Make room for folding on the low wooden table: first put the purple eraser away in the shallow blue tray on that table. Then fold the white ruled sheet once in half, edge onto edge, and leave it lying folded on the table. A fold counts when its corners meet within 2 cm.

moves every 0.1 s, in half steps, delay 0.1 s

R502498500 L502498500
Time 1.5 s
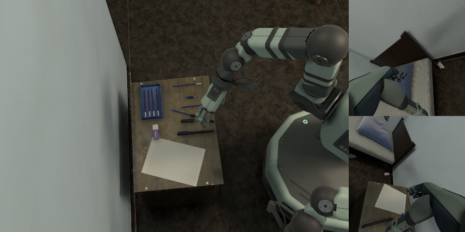C565 R514759373501600500435501424081t513490603i518589604m503590605r489590602e576670372 L543757262500600499565500576081t513510603i518411604m503411605r489410602e624692281

R492506502500504500500t500503501i500497501m500496500r500496500e482504492
R480520504500508500500t500507501i500493501m500493500r500493500e459512480
R462538506500516500500t500510501i500490501m500490500r500490500e428524466
R444552507500522500500t500511500i500490500m500489500r500490500e403540455
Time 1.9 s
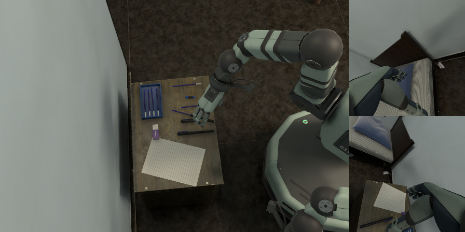C565 R511762373501600500431501427077t513494605i518583606m503584605r490584602e572671370 L543757262500600499565500576081t513510603i518411604m503411605r489410602e624692281

R435560509500526500500t500511500i500490500m500489500r500489500e400548460
R431564512498530502500i500494500m500493500r500494500e412550479
R429564513498530502500t500512500i500493500m500496500r500494500
R429564511498530502500t500502500i500500499m500499500r500499500
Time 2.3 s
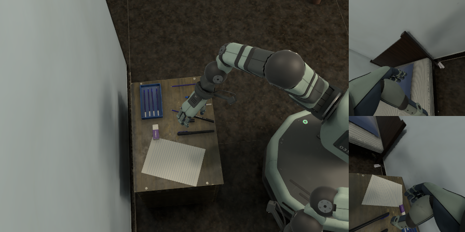C565 R497775376501600500418501442054t513507605i518573606m503573605r490573602e552680363 L543757262500600499565500576081t513510603i518411604m503411605r489410602e624692281

R429564511500530502500t500502500i500498500m500496500r500497500e439546502
R429566511500530502500t501510499i500494500m500496500e443548502
R429566511500530502500t501524496i500486499m500493499r500498500
R429564511500530502500t500501500i500499500m500499500
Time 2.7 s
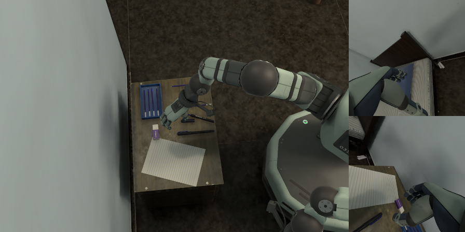C565 R482790379501600500408501461041t513515604i518567605m503569605r490570602e539690364 L543757262500600499565500576081t513510603i518411604m503411605r489410602e625692281

R430562508498530502500t499490501i500504500
R435558509498528502500
R446548507500522502500i500503500
R460534506500516502500
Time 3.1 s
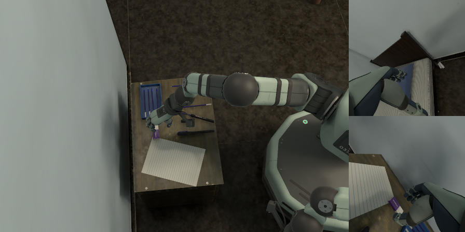C565 R468803381500600500402500480044t512511605i518568605m503568605r490570602e529702363 L543757262500600499565500576081t513510603i518411604m503411605r489410602e625692281

R478518503500510500500
hold
hold
hold
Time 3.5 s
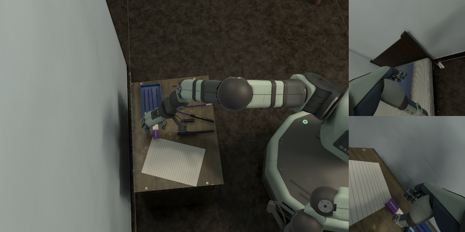C565 R464807382501600500401500486046t512510605i518569605m503568605r490570602e526707363 L543757262500600499565500576081t513510603i518411604m503411605r489410602e625692281

hold
hold
R502496502
hold
R502496500
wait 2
R498516509500508500500t500502500i500498500m500498500r500498500
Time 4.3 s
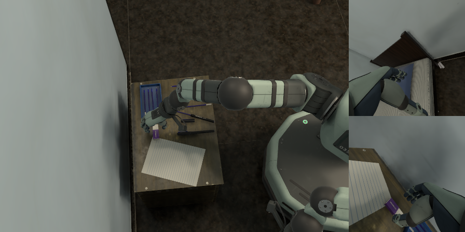C565 R464806382500600500401500486046t512510605i518569605m503568605r490570602e526706362 L543757262500600499565500576081t513510603i518411604m503411605r489410602e625692281

R493534516500516500500t501504500m500499500r500496500
R493544514500514500500t501514498i500493499m500496499
R495540505500508502500t500502500i500498500m500498500
R498536502t500498500
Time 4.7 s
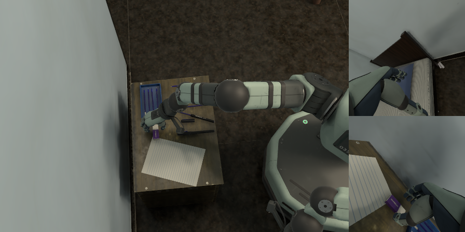C565 R463812384501600500400501494039t513515605i518566605m503567605r490567602e524711363 L543757262500600499565500576081t513510603i518411604m503411605r489410602e625692281

R500532502
R502520500
hold
hold
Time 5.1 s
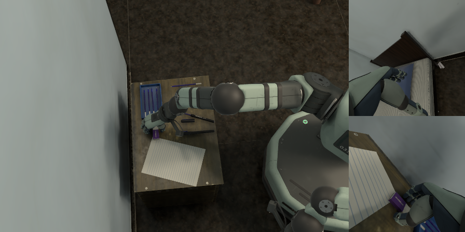C565 R462817384499600500400499495039t513514604i518565605m503565605r490566602e522715363 L543757262500600499565500576081t513510603i518411604m503411605r489410602e625692281

hold
R504502501t500501500i500498500m500498500r500498500
R504496501t500504500i500495500m500495500r500495500
R504494501t500508500i500492500m500491500r500491500
Rt500511500i500490500m500489500r500489500
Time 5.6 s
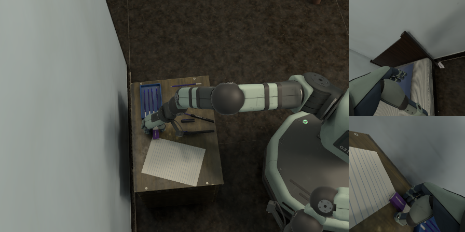C565 R462817384500600500400500495037t512515604i518563605m503564605r490564602e522715363 L543757262500600499565500576081t513510603i518411604m503411605r489410602e624692281

Rt500503500i500498500m500499500r500494500
Rt501509498i500494499m500498499r500495500
Rt500499500i500498500m500497500
Rt500502500m500499500r500496500
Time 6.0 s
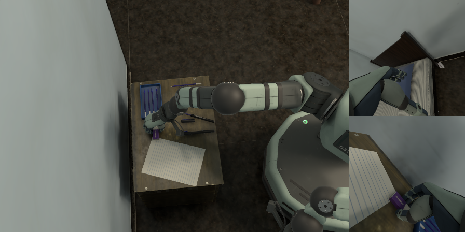C565 R462817384500600500400500495022t513523604i518556605m503557605r490555602e522714363 L543757262500600499565500576081t513510603i518411604m503411605r489410602e625692281

R500494500t500508498i500495498m500498499r500498499
R500474500t501516495i500493497m500497498r500497499
R501452504t501516495i500492498m500497499
R499442523t501516495i499491498m500496499
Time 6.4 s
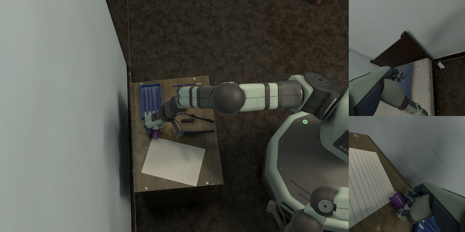C565 R462815384500600500400500495018t513524604i518555605m503554604r489553602e523713363 L543757262500600499565500576081t513510603i518411604m503411605r489410602e625692281

R494450548500498500500t501515496
R489470576
R486488591500498500500
R485496595500498500500
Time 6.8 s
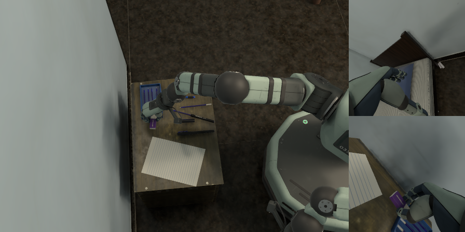C565 R461806393500600500400500494017t513525604i517555605m503554604r489552602e524708369 L543757262500600499565500576081t513510603i518411604m503411605r489410602e625692281

R486498591500498500500
R491502573
R494510552500498502500
R496522531t499514495i500490497
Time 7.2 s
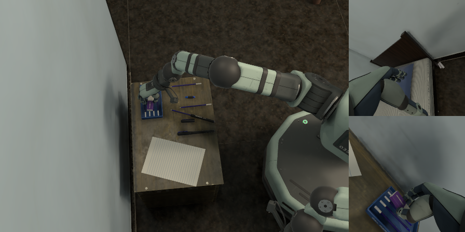C565 R458806411500600500400500493017t514525604i517555605m503554604r489552602e521712383 L543757262500600499565500576081t513510603i518411604m503411605r489410602e625692281

R497532517
R499534506
R500532502
R502520500
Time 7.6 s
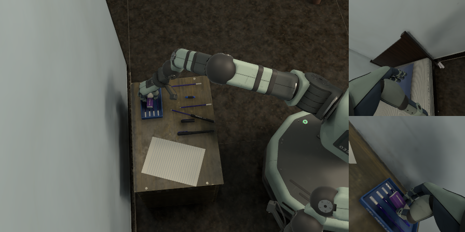C565 R457812416500600500400500492017t513525604i517555605m503554604r489552602e519717388 L543757262500600499565500576081t513510603i518411604m503411605r489410602e625692281

hold
R502498500
hold
hold
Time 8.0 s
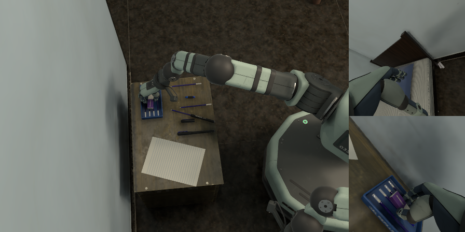C565 R457815416500600500400500492017t513524604i517554605m503554604r489552602e519719389 L543757262500600499565500576081t513510603i518411604m503411605r489410602e625692281

Rt500509498i500495499m500498500r500498500
Rt500502500i500499500m500499500r500499500
Rt500499500i500501500m500501500r500501500
hold
Rt500499500i500501500m500501500r500502500
Ri500501500m500502500
Rt500496500i500504500m500504500r500504500
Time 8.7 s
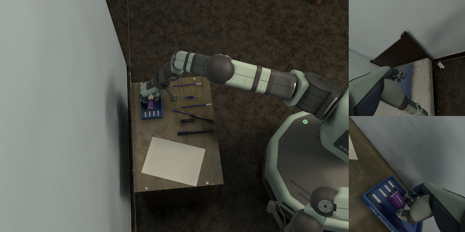C565 R457815416500600500400500492021t513522604i517556605m503555605r489554603e519719389 L543757262500600499565500576081t513510603i518411604m503411605r489410602e625692281

Rt500493500i500507500m500507500r500509500
Rm500506500r500509500
Rm500505500
hold
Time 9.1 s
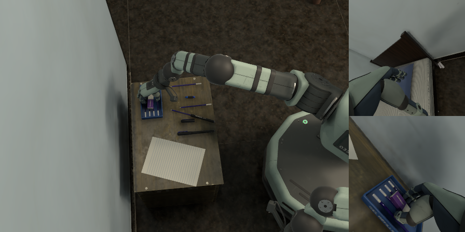C565 R457815416500600500400500493034t513516604i517563605m503562605r489563603e519719389 L543757262500600499565500576081t513510603i518411604m503411605r489410602e625692281

hold
hold
hold
R502474500
R504452497
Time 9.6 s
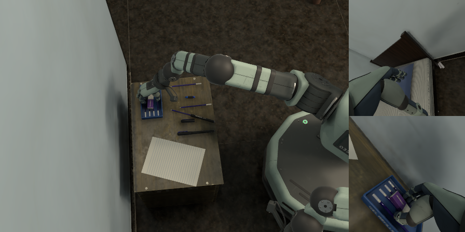C565 R457815416500600500400500493036t513515604i517563605m503564605r489564603e519719389 L543757262500600499565500576081t513510603i518411604m503411605r489410602e625692281

R510446478500504498500
R518460458499508496500
R526476429499512496500e515466425
R534494409499514496500
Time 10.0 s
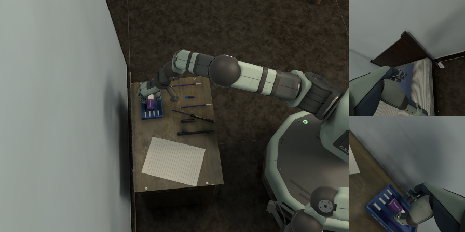C565 R459806410501600500400501496036t513515604i517563605m503564605r489564603e521711383 L543757262500600499565500576081t513510603i518411604m503411605r489410602e625692281

R538502398501516494500
R540502396499516494500
R540502398499516494500
R540502398499516494500
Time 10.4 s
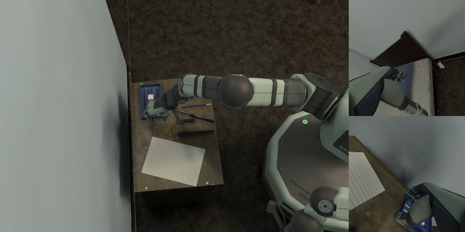C565 R467806389505600499400505508036t513515604i517563605m503564605r489564603e527705364 L543757262500600499565500576081t513510603i518411604m503411605r489410602e625692281

R540502398501516494500
R539502400501518496500
R536502409499518496500
R531504422499516494500
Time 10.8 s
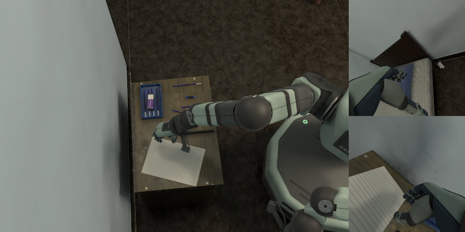C565 R475807367508600498402508520036t513515604i517563605m503564605r489564603e536703347 L543757262500600499565500576081t513510603i518411604m503411605r489410602e625692281

R522508440499510496500
R516514458500506498500e515516466
R511524473
R508534482
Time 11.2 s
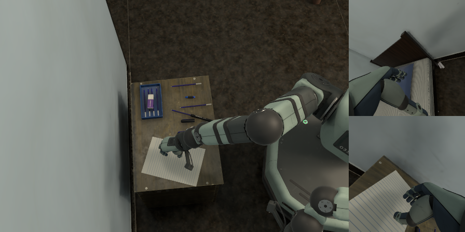C565 R479809356510599497404510527036t513515604i517563605m503564605r489564603e542704337 L543757262500600499565500576081t513510603i518411604m503411605r489410602e625692281

R505538493
R502536500
R500522500
hold
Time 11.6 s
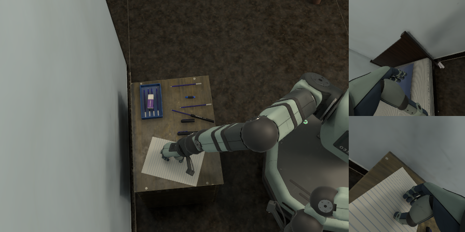C565 R480817355510599497404510527035t513515604i517562605m503564605r489564603e540710335 L543757262500600499565500576081t513510603i518411604m503411605r489410602e625692281

hold
Ri501502500
R504504499500498498500m500500501
R507504494500486498500
R510504488500474498500i501503501
R513504483500468500500m501501501
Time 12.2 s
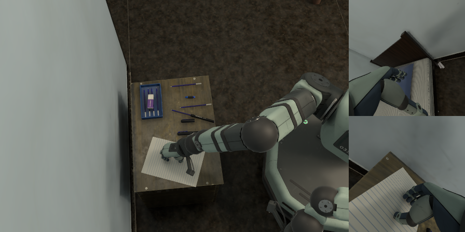C565 R480817354509600498403510524036t513515604i517563605m503563605r489564603e540710335 L543757262500600499565500576081t513510603i518411604m503411605r489410602e624692281

R514504481500464498500i501502501
R514504479500460498500
R514504479500460498500
R514504479500460498500
